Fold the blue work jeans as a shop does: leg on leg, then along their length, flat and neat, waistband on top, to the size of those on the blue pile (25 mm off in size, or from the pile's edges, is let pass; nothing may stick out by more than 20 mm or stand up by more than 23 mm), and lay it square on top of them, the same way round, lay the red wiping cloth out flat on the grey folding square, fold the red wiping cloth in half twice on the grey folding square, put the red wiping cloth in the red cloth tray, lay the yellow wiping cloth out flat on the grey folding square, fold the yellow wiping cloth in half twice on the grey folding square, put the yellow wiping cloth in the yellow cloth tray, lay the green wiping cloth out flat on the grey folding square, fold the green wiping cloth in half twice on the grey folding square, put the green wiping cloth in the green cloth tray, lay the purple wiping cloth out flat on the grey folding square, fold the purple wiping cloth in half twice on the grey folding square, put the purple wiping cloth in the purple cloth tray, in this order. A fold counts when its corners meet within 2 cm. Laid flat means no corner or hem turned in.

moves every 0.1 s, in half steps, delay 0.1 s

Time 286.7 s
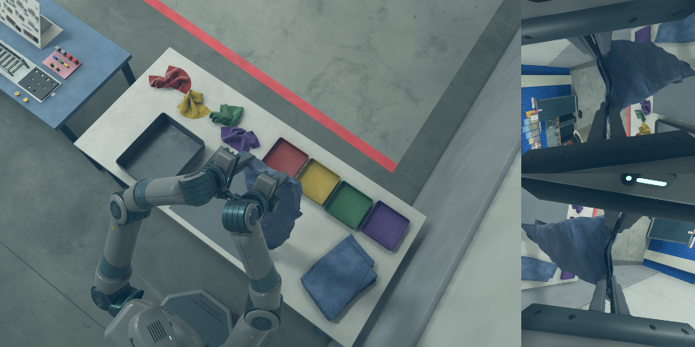C570 R528774348546566560528425560009e513795257 L503778365549565558472575440007e413797330

hold
hold
hold
hold
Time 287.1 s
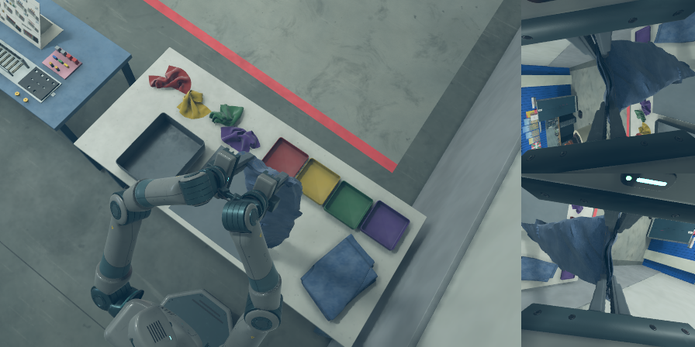C570 R528774348546566560528425560009e513795257 L503778365549565558472575440007e413797330

hold
hold
hold
hold
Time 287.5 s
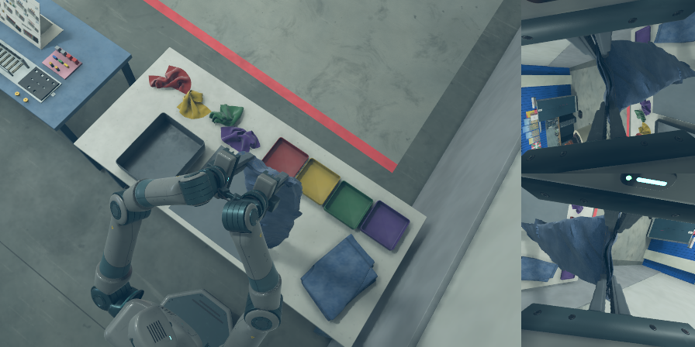C570 R528774348546566560528425560009e513795257 L503778365549565558472575440007e413797330

hold
hold
hold
hold
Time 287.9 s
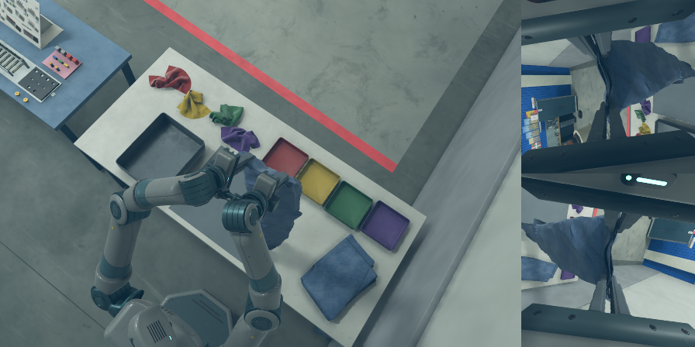C570 R528774348546566560528425560009e513795257 L503778365549565558472575440007e413797330

hold
hold
hold
hold
hold
